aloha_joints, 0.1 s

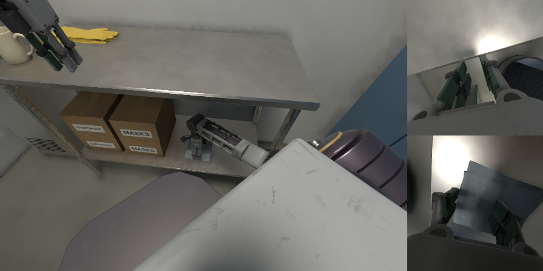R joints 14 27 -18 77 30 -84 -35, 539 -358 301, -1 0 -100, 71 -70 -1, 75. L joints 96 8 -66 63 -97 106 9, 656 -27 887, 11 -11 -99, -70 -71 0, 31. Torso joints 29. Camera 87 -48 1109, 50 -39 -77, -61 -79 0
[1.682, 0.143, -1.158, 1.097, -1.701, 1.848, 0.162, 0.27, 0.247, 0.477, -0.320, 1.347, 0.527, -1.473, -0.619, 0.67, 0.029]

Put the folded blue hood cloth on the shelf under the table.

[1.682, 0.144, -1.158, 1.098, -1.701, 1.848, 0.163, 0.27, 0.239, 0.512, -0.294, 1.455, 0.557, -1.570, -0.595, 0.67, 0.029]
